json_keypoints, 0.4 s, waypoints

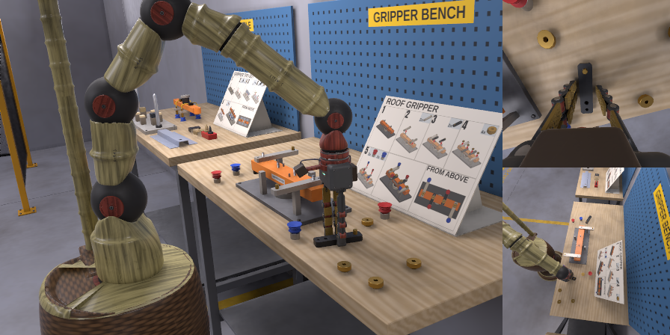R 481 -224 24, 0 0 -100, -27 -96 0, 41. Base. Camera -117 -1114 521, 39 88 -29, 90 -43 -8
{"arm": {"points": [481.2, -224.1, 143.7, 489.6, -194.3, 23.8, 473.0, -253.5, 23.6]}, "base": [0.0, 0.0, 0.000]}

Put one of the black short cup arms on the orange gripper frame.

{"arm": {"points": [481.2, -224.1, 144.0, 486.1, -206.8, 24.0, 476.5, -241.0, 23.9]}, "base": [0.3, 0.3, 0.000]}
